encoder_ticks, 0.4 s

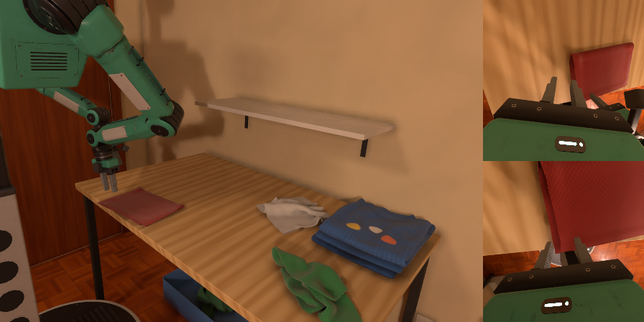R joints 43 -5 -111 82 43 -82 95, 282 118 57, 4 -14 -99, 14 -98 15, 44. L joints 26 58 -79 116 36 -46 56, 367 213 121, 18 -32 -93, -20 -94 28, 28. Torso joints 879. Base. Camera -230 -1058 584, 70 64 -32, 69 -72 4
2537,1995,787,2983,2533,1115,3125,44,2345,2704,1153,3363,2463,1526,2689,28,879,0,0,2048

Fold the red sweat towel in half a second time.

2512,1965,778,2909,2534,1118,3104,38,2345,2703,1153,3363,2463,1526,2690,28,879,0,0,2048
